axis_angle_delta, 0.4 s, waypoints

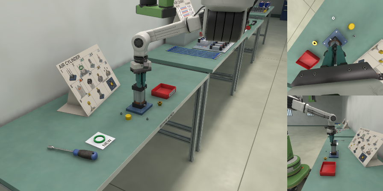R 809 -115 159, 1 0 -100, 28 96 0, 14. Base. Camera -52 676 684, 65 -61 -45, -68 -73 1

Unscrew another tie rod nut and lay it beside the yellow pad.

position: 0.0 0.1 0.0; rotation: 0.00 0.00 -1.00 51.1
base: 0.0 0.0 0.0
